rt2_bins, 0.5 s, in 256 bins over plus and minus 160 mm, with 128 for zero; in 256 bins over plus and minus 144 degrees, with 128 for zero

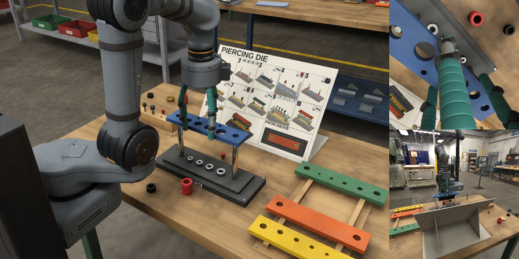R 393 -159 175, 1 0 -100, -100 3 -1, 82. Base. Camera -295 -628 686, 69 50 -53, 57 -82 -3

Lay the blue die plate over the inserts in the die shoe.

0 129 128 101 128 128 128 115 128 128 128
